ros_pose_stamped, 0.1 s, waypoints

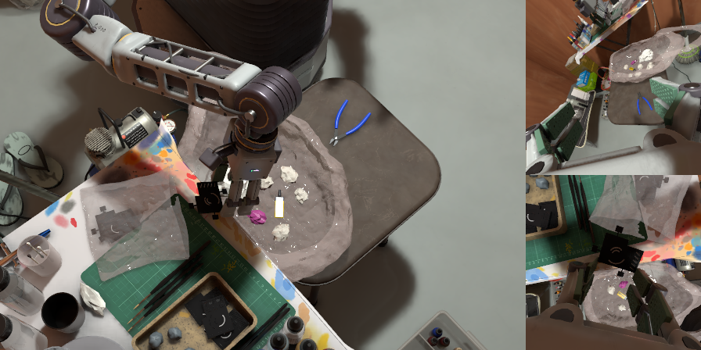R 642 -495 737, -1 -33 -95, -90 42 -14, 59. L 489 16 776, 48 -71 -51, -86 -29 -41, 112. Camera 980 -718 1698, -31 27 -91, 64 77 1
right_pose: {position: {x: 0.6422, y: -0.4947, z: 0.7366}, orientation: {x: 0.523, y: -0.836, z: 0.138, w: 0.091}}
right_gripper: {position: 0.0591}
left_pose: {position: {x: 0.4887, y: 0.0158, z: 0.7755}, orientation: {x: 0.644, y: -0.585, z: 0.479, w: 0.114}}
left_gripper: {position: 0.1120}

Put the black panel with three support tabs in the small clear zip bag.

right_pose: {position: {x: 0.6363, y: -0.5009, z: 0.7139}, orientation: {x: 0.524, y: -0.850, z: 0.030, w: 0.032}}
right_gripper: {position: 0.0515}
left_pose: {position: {x: 0.4885, y: 0.0155, z: 0.7754}, orientation: {x: 0.644, y: -0.585, z: 0.480, w: 0.114}}
